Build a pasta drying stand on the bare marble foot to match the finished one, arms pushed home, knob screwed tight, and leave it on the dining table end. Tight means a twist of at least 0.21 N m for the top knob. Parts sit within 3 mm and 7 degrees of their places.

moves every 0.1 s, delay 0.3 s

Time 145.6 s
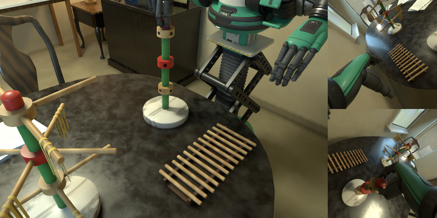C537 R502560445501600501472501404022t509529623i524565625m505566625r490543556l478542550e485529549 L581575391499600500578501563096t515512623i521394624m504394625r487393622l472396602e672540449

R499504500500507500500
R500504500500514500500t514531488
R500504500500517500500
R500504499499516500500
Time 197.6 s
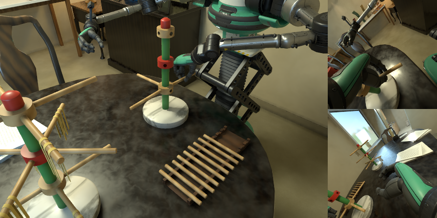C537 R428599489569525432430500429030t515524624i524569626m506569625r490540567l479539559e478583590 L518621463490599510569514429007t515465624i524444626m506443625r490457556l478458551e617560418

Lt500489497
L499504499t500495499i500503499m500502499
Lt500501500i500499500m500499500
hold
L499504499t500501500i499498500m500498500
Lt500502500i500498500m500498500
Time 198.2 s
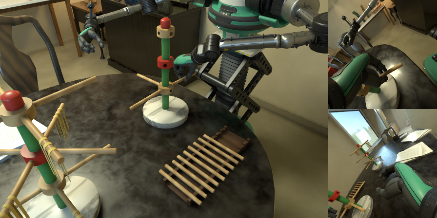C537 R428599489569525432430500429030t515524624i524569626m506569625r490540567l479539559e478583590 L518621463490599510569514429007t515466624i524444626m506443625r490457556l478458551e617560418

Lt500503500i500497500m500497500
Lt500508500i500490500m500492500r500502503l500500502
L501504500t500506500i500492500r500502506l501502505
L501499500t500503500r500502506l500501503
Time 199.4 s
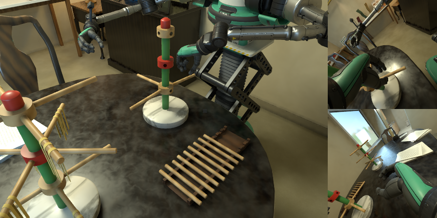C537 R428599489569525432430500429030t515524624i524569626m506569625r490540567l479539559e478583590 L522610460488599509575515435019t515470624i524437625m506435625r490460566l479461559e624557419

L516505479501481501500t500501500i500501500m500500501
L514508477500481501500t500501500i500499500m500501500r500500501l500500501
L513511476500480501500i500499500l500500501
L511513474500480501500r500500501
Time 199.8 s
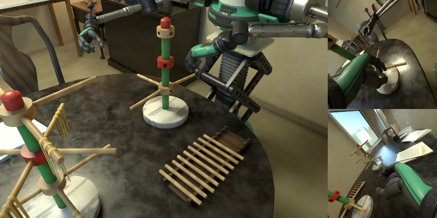C537 R428599489569525432430500429030t515524624i524569626m506569625r490540567l479539559e478583590 L530608452484598507589517459014t515467624i524439625m506437625r490460565l479461559e640557422

L509515473500481502500
L508517472500481502500
L508519472500480501500
L508521470499480501500
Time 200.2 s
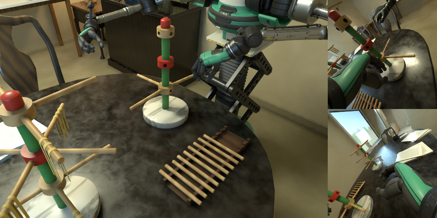C537 R428599489569525432430500429030t515524624i524569626m506569625r490540567l479539559e478583590 L535611441481598502597519486016t515469624i524438625m506437625r490460566l479461560e650558427

L507522470499480501500
L508524469499480502500
L509525468499480502500
L510527468499481502500
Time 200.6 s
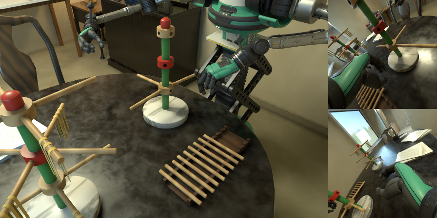C537 R428599489569525432430500429030t515524624i524569626m506569625r490540567l479539559e478583590 L538617428479598496597521514016t515469624i524438625m506437625r490460566l479461560e655560430

L510528468499481501500
L512530467499480501500
L514530465499480501500
L514529468499483501500
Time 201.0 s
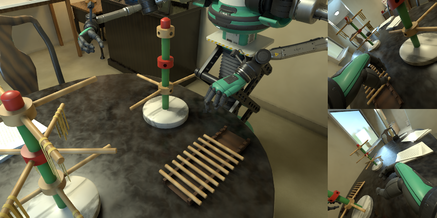C537 R428599489569525432430500429030t515524624i524569626m506569625r490540567l479539559e478583590 L542626415478597490588524540016t515469624i524438625m506437625r490460566l479461560e656560431

L513527472499486501500
L510522478499489501500
L508518484499492500500
L504512491499496500500
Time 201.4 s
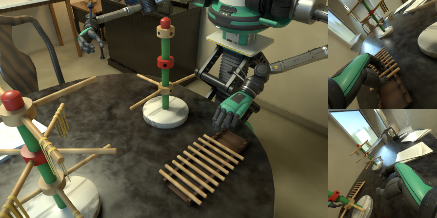C537 R428599489569525432430500429030t515524624i524569626m506569625r490540567l479539559e478583590 L548637401480597484574526562016t515469624i524438625m506437625r490460566l479461560e654562429

L502508497
hold
hold
L499511498
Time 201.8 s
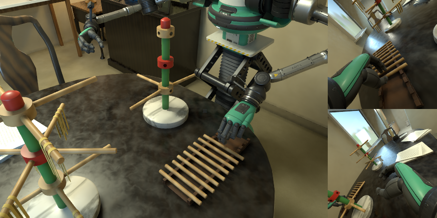C537 R428599489569525432430500429030t515524624i524569626m506569625r490540567l479539559e478583590 L550641394481596481568527568016t515469624i524438625m506437625r490460566l479461560e652563428

L498518497
L497522497
L497520497t500499500i500502500m500503500
L497514497t500496500i500504500m500505500
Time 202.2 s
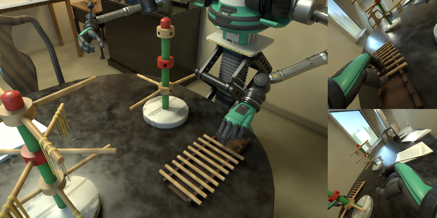C537 R428599489569525432430500429030t515524624i524569626m506569625r490540567l479539559e478583590 L550643394482596481568527568016t515469624i524438625m506437625r490460566l479461560e652563428

L498508498i500504500m500505500
L499505499t500497500i500504500m500505500
Lt500501500i500505500m500499500
Lt500499500i500501500m500501500
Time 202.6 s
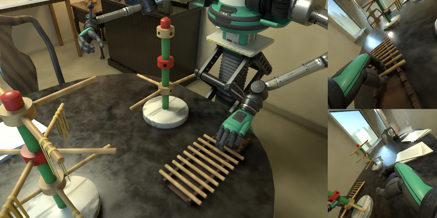C537 R428599489569525432430500429030t515524624i524569626m506569625r490540567l479539559e478583590 L549649393482596481568527568011t515467624i524441625m506441625r490460566l479461560e648565426

Lt500494499i499501499m500503499r500500499l500500499
Lt501489497i499502498m500505498r500500497l501500497
Lt501488496i499504498m499505497
L500503500r500500497l501499497
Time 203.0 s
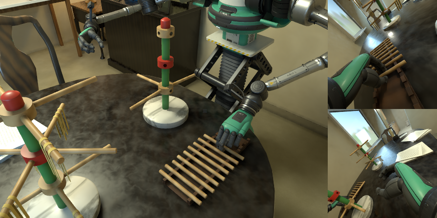C537 R428599489569525432430500429030t515524624i524569626m506569625r490540567l479539559e478583590 L549648393481596481568527568010t515467624i524443626m506442625r490460566l478461560e648565426

L500496501i499506499m499506498r500500497l501500497
L499488501r500500497l500500498
L494482506t501490497i499506498m500506498r500500497l500500498
L488478513
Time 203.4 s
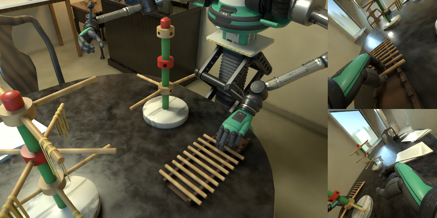C537 R428599489569525432430500429030t515524624i524569626m506569625r490540567l479539559e478583590 L549648393482596481568527568007t515465624i523442625m506443625r490460562l479460556e648565426

L480476522500501500500r500499497l500499498
L473476528500502501500
L469480532
L468483533499501500500r500499499l500499499
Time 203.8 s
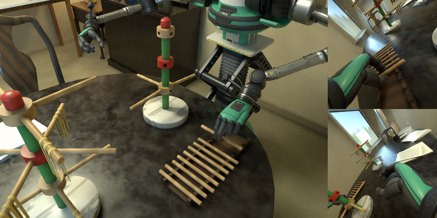C537 R428599489569525432430500429030t515524624i524569626m506569625r490540567l479539559e478583590 L545638396481596481568527568007t515465624i523443625m506443625r490460559l479460554e649564427

L468486533499501500500e470499488
L470488532500502500500e468499490
L475491527r499499499l500499499e472499492
L480494522e476499494
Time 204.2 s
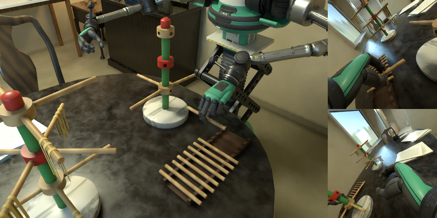C537 R428599489569525432430500429030t515524624i524569626m506569625r490540567l479539559e478583590 L532628410480596480569528567007t515465624i523443625m506443625r490459557l478459552e642564424

L486498515
L490499510
L495502506500501500500
hold
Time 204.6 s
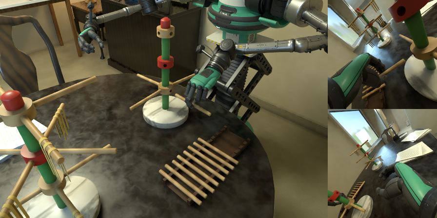C537 R428599489569525432430500429030t515524624i524569626m506569625r490540567l479539559e478584590 L522622421480596481570528566007t515465624i523443625m506443625r490458556l478458551e630563420

hold
hold
L499506502499501500500
L497506503498501499500
L497506504
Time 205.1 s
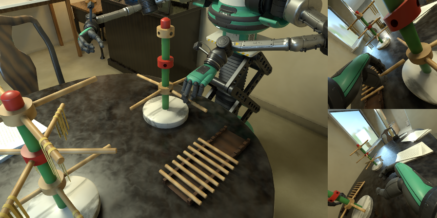C537 R428599489569525432430500429030t515524624i524569626m506569625r490540567l479539559e478583590 L520621423480596481571528565007t515465624i523443625m506443625r490458556l478458551e627563419

L497505504499501499500
L498505504
L497504503
L497504503
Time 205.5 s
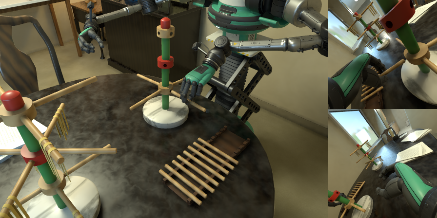C537 R428599489569525432430500429030t515524624i524569626m506569625r490540567l479539559e478583590 L519622424480596480572528564007t515465624i523443625m506443625r490458556l478458551e625564419

L497505503
hold
hold
hold
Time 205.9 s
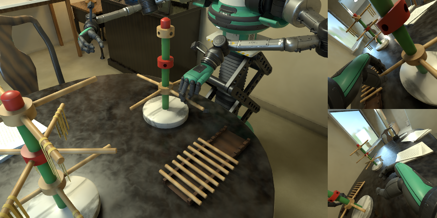C537 R428599489569525432430500429030t515524624i524569626m506569625r490540567l479539559e478583590 L518622425481596479572528563007t515465624i523443625m506443625r490458556l478458551e624564419

L498504503
L496504506500499500500
L495504507
L495505506500499500500
L496505505
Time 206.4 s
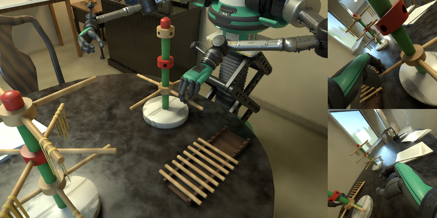C537 R428599489569525432430500429030t515524624i524569626m506569625r490540567l479539559e478583590 L517622426481596479572528563007t515465624i523443625m506443625r490458556l478458551e623564419

L497505504
hold
L499504502
hold
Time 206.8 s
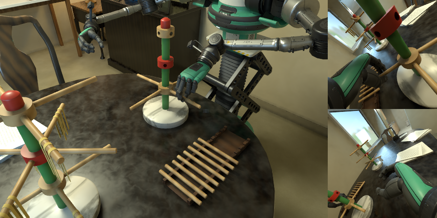C537 R428599489569525432430500429030t515524624i524569626m506569625r490540567l479539559e478583590 L515622429481596479571528564007t515465624i523443625m506443625r490458556l478458551e619565419

hold
L500504502t500495499i500502500m500503499
L500503502t501500500i500501500m500501500
Lt500501500i500499500m500499500
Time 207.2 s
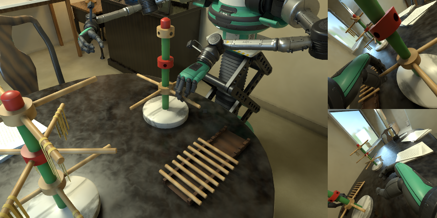C537 R428599489569525432430500429030t515524624i524569626m506569625r490540567l479539559e478583590 L515622429481596479571528564007t515465624i523443625m506443625r490458556l478458551e619565419

Lt501501500i500498500m500498500
Lt500502500i500497500m500497500
Lt500503500i500497500m500497500
Lt500507500i500493500m500491500r500500503l501502502
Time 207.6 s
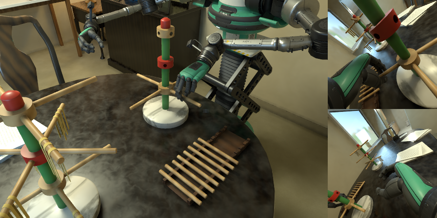C537 R428599489569525432430500429030t515524624i524569626m506569625r490540567l479539559e478583590 L515621429481596479571528564009t514467624i524443625m506443626r490458556l478458551e619565419

Lt501505500i500493500r500501504l500501503
L501500501r501503504l501502506
L503492503t500498500i500501500m500501500r500501505l501502505
L505484503t500496500i500502500m500502499r500501506l501501505e505490500
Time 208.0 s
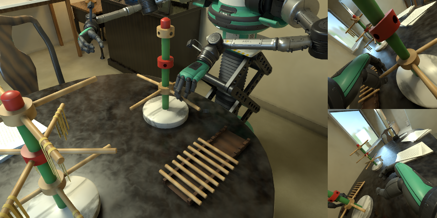C537 R428599489569525432430500429030t515524624i524569626m506569625r490540567l479539559e478583590 L515621429481596479571528564017t514470624i524438625m506438626r490458557l478458551e619565419

L507480502t500492499i500503500m500504499r500500503l500500502e507488500
L513483495500499500500t500499500i500501500m500501500r500500503l500500502
L522491482501499500500t500497499i500503499m500503499r500499500l501500500
L528502469501499500500t500501500i500502500m500502500r500500501l500500501
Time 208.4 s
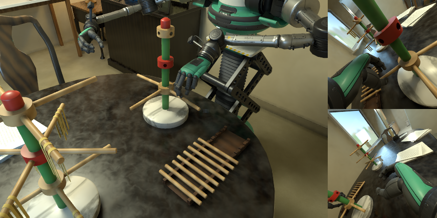C537 R428599489569525432430500429030t515524624i524569626m506569625r490540567l479539559e478583590 L516616430481596479571528564021t515471624i524435625m506434625r490460564l479461558e620563419

L531515462501499500500t500498500m500501500
L530528460501498500500t501495499i500502500m500502500r500500498l500500498
L526537461t500502501i501500500m500499501r500500501l501500500
L521544463501499500500t500503501i500499500m500500501r500500501
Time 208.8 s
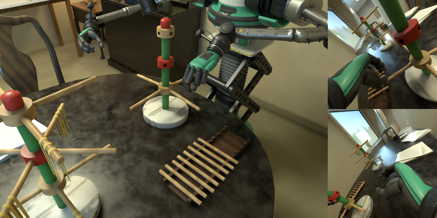C537 R428599489569525432430500429030t515524624i524569626m506569625r490540567l479539559e478583590 L524610423481596479570528565015t515467624i524438625m506437625r490460565l479461559e632560420

L519547465l500500501
L517545469501499500500
L516540473
L513532478500499501500
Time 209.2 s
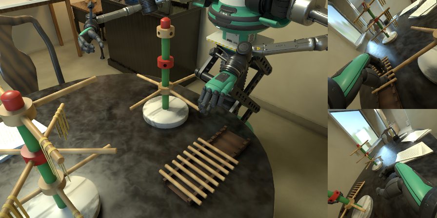C537 R428599489569525432430500429030t515524624i524569626m506569625r490540567l479539559e478583590 L535623407482596480569527567015t515468624i524438625m506437626r490460566l479461559e645562424

L510525483
L506517490
L502509496500499500500
hold
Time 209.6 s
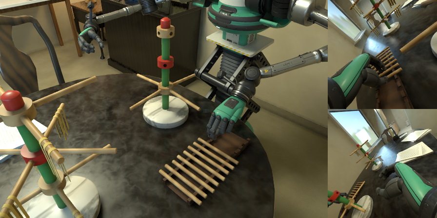C537 R428599489569525432430500429030t515524624i524569626m506569625r490540567l479539559e478583590 L542638395482596481569526568016t515469624i524437625m506438626r490460566l479461560e646565425

hold
hold
hold
L498512499e494498497
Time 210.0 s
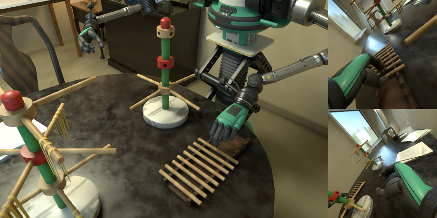C537 R428599489569525432430500429030t515524624i524569626m506569625r490540567l479539559e478583590 L543641392482596481568526568016t515469624i524437625m506438626r490460566l479461560e646565425

L497519498
L496522497
L498521497500500500500t500497500i500503500m500504500
L497514497t500494500i500505500m500506500
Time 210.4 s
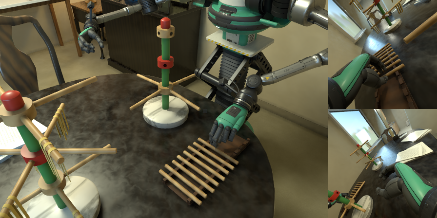C537 R428599489569525432430500429030t515524624i524569626m506569625r490540567l479539559e478583590 L543643392482596481568527568016t515469624i524437625m506438626r490460566l479461560e645565425

L498508498i500505500m500506499
Lt500497500i500505500m500501499
Lt500497499i500501500m500502499
Lt500492498i499502499m500504499r500500499l500500499
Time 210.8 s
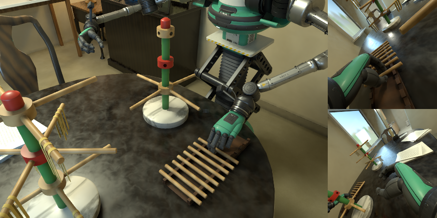C537 R428599489569525432430500429030t515524624i524569626m506569625r490540567l479539559e478583590 L541649390481596481568527568009t515466625i524441626m506442626r490460566l479461560e641567424

Lt501488496i499504498m500506498r500500497l500500497
Lt501487496i499505498m500507497l501500497
Lt501487496i499506498m499507497r500500497
L500503500r500500497l501499497
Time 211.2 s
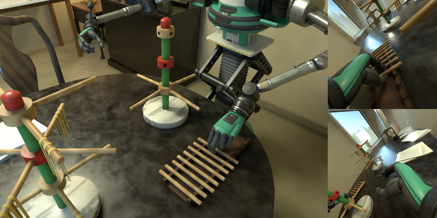C537 R428599489569525432430500429030t515524624i524569626m506569625r490540567l479539559e478583590 L541648390481596481568527568008t515465625i523442626m506442626r490460566l479461559e641567424

L500496500r500500497
L498486499500498500500r500500497l500500498
L493475498502494498500r500500497l500500498
L486468497505490496500
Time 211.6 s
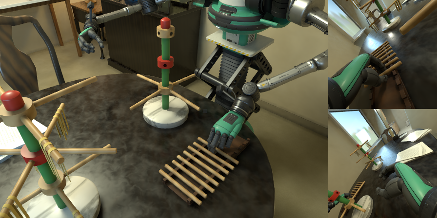C537 R428599489569525432430500429030t515524624i524569626m506569625r490540567l479539559e478583590 L541648390481596481568527568006t515464625i523442625m506443626r490460561l479460555e641567424

L478463497506488495500
L472461499506487495500r500499498l500499498
L468460501506487495500e463487490
L465461503506488496500e458485491
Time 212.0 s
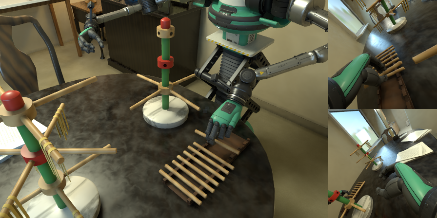C537 R428599489569525432430500429030t515524624i524569626m506569625r490540567l479539559e478583590 L537635389486598483561521576006t515464625i523442625m506443626r490460558l479460553e641564423

L464463506506489497500r499498499l500499499
L463466509505489497500
L462467513505489497500
L462470516505490497500
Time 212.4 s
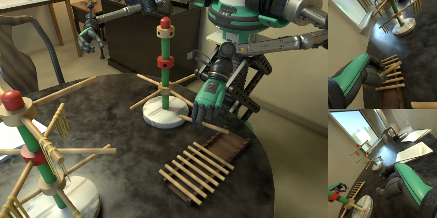C537 R428599489569525432430500429030t515524624i524569626m506569625r490540567l479539559e478583590 L524617390494599491547511587006t515464625i523442625m506443626r491459557l479459551e626559419

L462473520505491498500e451484508
L461476523504492499500
L461479526503493499500
L461484529503494499500
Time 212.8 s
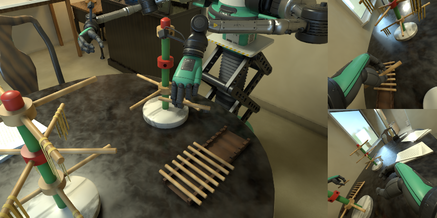C537 R428599489569525432430500429030t515524624i524569626m506569625r490540567l479539559e478583590 L508601397499600499534502594006t515464625i523442625m506443626r490458556l478458551e607554419

L461486532503495499500
L461489534502495500500e457491525
L462493537502495500500e458493529
L464497539502496500500e459495532
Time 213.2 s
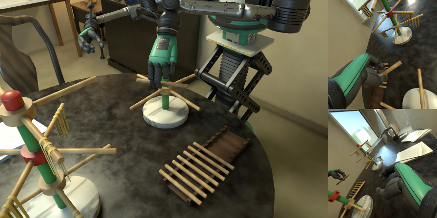C537 R428599489569525432430500429030t515524624i524569626m506569625r490540567l479539559e478583590 L492591409501600504524496597006t515464625i523442625m506443626r490458556l478458551e586549425

L467502541502496500500e462497534
L470508542502496500500
L477513540502495500500
L484515536502495500500
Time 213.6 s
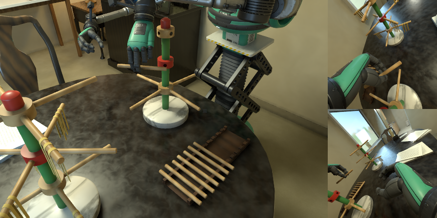C537 R428599489569525432430500429030t515524624i524569626m506569625r490540567l479539559e478583590 L476587425501600508517492598006t515464625i523442625m506443626r490458556l478458551e568546437

L492516529502496500500
L497515522502497500500
L499513515502498500500
L500511511502498500500
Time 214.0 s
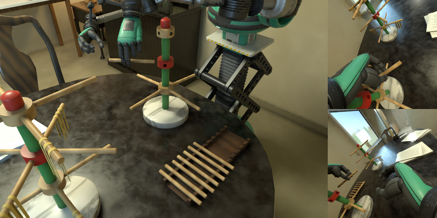C537 R428599489569525432430500429030t515524624i524569626m506569625r490540567l479539559e478583590 L467591442501599512510488599006t515464625i523442625m506443626r490458556l478458551e556548451

L501508506
hold
hold
hold
